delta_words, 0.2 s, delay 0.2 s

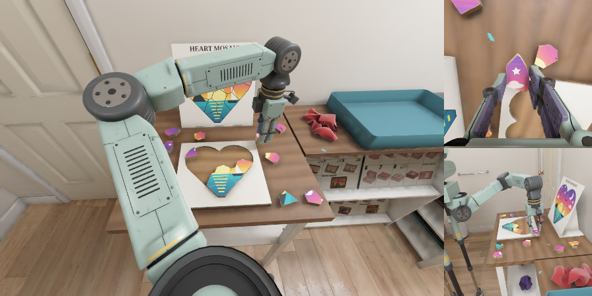R 137 389 445, -1 100 1, 20 1 -98, 36. Base. Head -5 46. Camera 1317, 0 72 70, 100 0 0

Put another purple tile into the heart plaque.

R left 28 near 31 ccw 42 close 4 E499500
